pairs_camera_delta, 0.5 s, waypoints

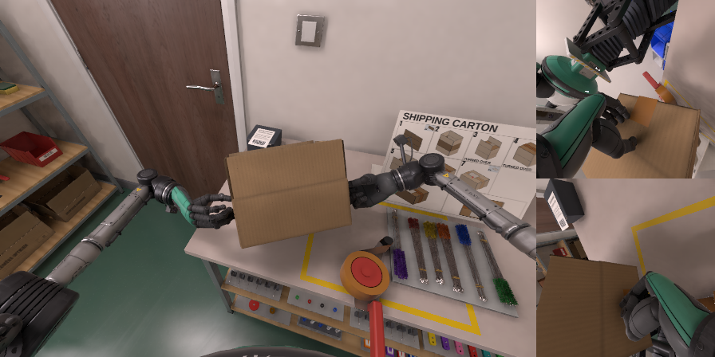R 189 29 594, -97 10 -22, -15 42 89, 0, tips 22 44 80, 17 51 125, 6 44 74, -10 40 66, -22 38 60. L -99 72 556, 98 -15 14, -20 -74 65, 35, tips 15 -21 124, 21 -72 125, 4 -71 125, -12 -73 122, -28 -74 109. Base. Head 0 45. Camera 1433, 0 -69 -72

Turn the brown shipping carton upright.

R: position x=-3 y=+10 z=+10 rotation rx=+0.0 ry=+0.3 rz=+0.4 thumb thumb_x=+0 thumb_y=+0 thumb_z=+0 index index_x=+0 index_y=+1 index_z=+0 middle middle_x=+0 middle_y=+0 middle_z=+0 ring ring_x=+0 ring_y=+0 ring_z=+1 little little_x=+0 little_y=+0 little_z=+0 | L: position x=+3 y=+6 z=+13 rotation rx=+15.9 ry=-1.4 rz=+2.6 grip=+1 thumb thumb_x=-1 thumb_y=+0 thumb_z=+1 index index_x=+0 index_y=+0 index_z=+0 middle middle_x=+0 middle_y=-1 middle_z=+0 ring ring_x=+0 ring_y=+0 ring_z=+0 little little_x=+0 little_y=+0 little_z=+0
